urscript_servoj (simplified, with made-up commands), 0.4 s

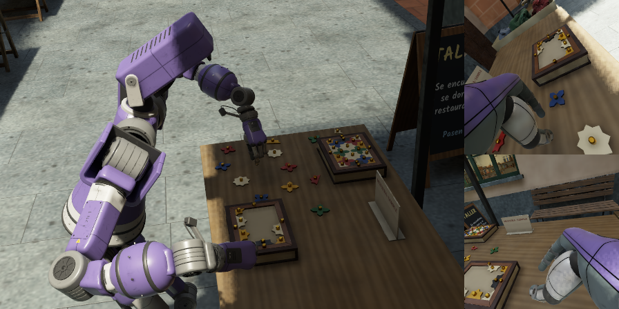R joints 162 125 -128 116 -70 70 -172, 335 -346 212, -5 71 -70, 100 6 0, 15, tips 15 26 124, 15 68 125, 6 44 74, -10 40 66. L joints 100 88 -100 121 107 -43 -49, 358 271 100, 1 -1 -100, -39 92 -1, 12, tips 15 -27 125, 15 -66 125, 6 -43 74, -10 -41 66. Torso joints 471. Base. Camera 438 -1413 1135, -8 85 -51, 100 4 -9
right: servoj([2.8346, 2.1840, -2.2379, 2.0262, -1.2139, 1.2238, -2.9947])
right: rq_move(216)
right: set_thumb([0.015, 0.026, 0.124])
right: set_index([0.015, 0.068, 0.125])
right: set_middle([0.006, 0.044, 0.074])
right: set_ring([-0.010, 0.040, 0.066])
left: servoj([1.7401, 1.5421, -1.7375, 2.1048, 1.8748, -0.7505, -0.8560])
left: rq_move(223)
left: set_thumb([0.015, -0.027, 0.125])
left: set_index([0.015, -0.066, 0.125])
left: set_middle([0.006, -0.043, 0.074])
left: set_ring([-0.010, -0.041, 0.066])
set_torso([0.471])
set_base([0.000, 0.000, 0.0000])

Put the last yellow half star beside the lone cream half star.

right: rq_move(217)
right: set_ring([-0.010, 0.040, 0.065])
left: servoj([1.7155, 1.5833, -1.6908, 1.8483, 2.0992, -0.8726, -1.1591])
left: set_ring([-0.010, -0.040, 0.065])
